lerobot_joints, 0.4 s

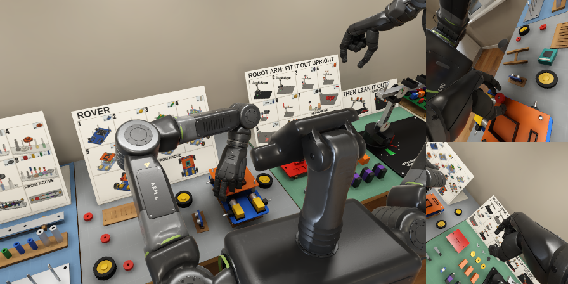R joints 141 56 -75 76 103 -105 4, 461 -351 409, 0 0 -100, 91 42 0, 17, tips 15 24 124, 15 69 126, 6 44 74, -10 40 66, -21 40 59. L joints 117 10 -100 90 132 -111 -136, 380 43 100, 0 0 -100, 80 -60 0, 36, tips 16 -21 124, 24 -72 126, 6 -72 125, -10 -41 62, -22 -40 56. Torso joints 179. Base. Camera -156 249 758, 73 -23 -64, -30 -95 0
{"right_j1.pos": 140.6, "right_j2.pos": 56.2, "right_j3.pos": -74.9, "right_j4.pos": 76.0, "right_j5.pos": 102.9, "right_j6.pos": -104.9, "right_j7.pos": 4.1, "right_grip.pos": 18, "right_thumb_x.pos": 15.4, "right_thumb_y.pos": 24.2, "right_thumb_z.pos": 124.1, "right_index_x.pos": 15.4, "right_index_y.pos": 69.3, "right_index_z.pos": 125.7, "right_middle_x.pos": 6.5, "right_middle_y.pos": 43.6, "right_middle_z.pos": 73.8, "right_ring_x.pos": -9.8, "right_ring_y.pos": 40.1, "right_ring_z.pos": 65.8, "right_little_x.pos": -20.8, "right_little_y.pos": 39.6, "right_little_z.pos": 59.3, "left_j1.pos": 117.2, "left_j2.pos": 10.0, "left_j3.pos": -99.7, "left_j4.pos": 90.3, "left_j5.pos": 132.0, "left_j6.pos": -111.3, "left_j7.pos": -135.8, "left_grip.pos": 37, "left_thumb_x.pos": 15.7, "left_thumb_y.pos": -21.2, "left_thumb_z.pos": 124.5, "left_index_x.pos": 23.9, "left_index_y.pos": -71.7, "left_index_z.pos": 125.5, "left_middle_x.pos": 5.7, "left_middle_y.pos": -72.5, "left_middle_z.pos": 125.2, "left_ring_x.pos": -10.3, "left_ring_y.pos": -40.6, "left_ring_z.pos": 62.4, "left_little_x.pos": -21.6, "left_little_y.pos": -40.0, "left_little_z.pos": 56.0, "t1.pos": 178.7, "forward.pos": 0.0, "left.pos": 0.0, "turn_left.pos": 0.0}

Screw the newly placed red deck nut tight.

{"right_j1.pos": 140.7, "right_j2.pos": 56.2, "right_j3.pos": -74.9, "right_j4.pos": 76.0, "right_j5.pos": 102.9, "right_j6.pos": -104.9, "right_j7.pos": 4.1, "right_grip.pos": 19, "right_thumb_x.pos": 15.8, "right_thumb_y.pos": 23.8, "right_thumb_z.pos": 124.7, "right_index_x.pos": 15.3, "right_index_y.pos": 68.4, "right_index_z.pos": 125.4, "right_middle_x.pos": 6.5, "right_middle_y.pos": 43.7, "right_middle_z.pos": 73.8, "right_ring_x.pos": -9.9, "right_ring_y.pos": 40.1, "right_ring_z.pos": 65.8, "right_little_x.pos": -21.0, "right_little_y.pos": 39.2, "right_little_z.pos": 60.0, "left_j1.pos": 117.2, "left_j2.pos": 10.0, "left_j3.pos": -99.6, "left_j4.pos": 90.3, "left_j5.pos": 132.0, "left_j6.pos": -111.3, "left_j7.pos": -135.8, "left_grip.pos": 39, "left_thumb_x.pos": 14.5, "left_thumb_y.pos": -20.3, "left_thumb_z.pos": 124.5, "left_index_x.pos": 23.9, "left_index_y.pos": -73.8, "left_index_z.pos": 125.5, "left_middle_x.pos": 5.9, "left_middle_y.pos": -73.2, "left_middle_z.pos": 125.2, "left_ring_x.pos": -10.3, "left_ring_y.pos": -40.7, "left_ring_z.pos": 66.3, "left_little_x.pos": -20.9, "left_little_y.pos": -39.0, "left_little_z.pos": 59.4, "t1.pos": 178.7, "forward.pos": 0.0, "left.pos": -0.1, "turn_left.pos": 0.0}
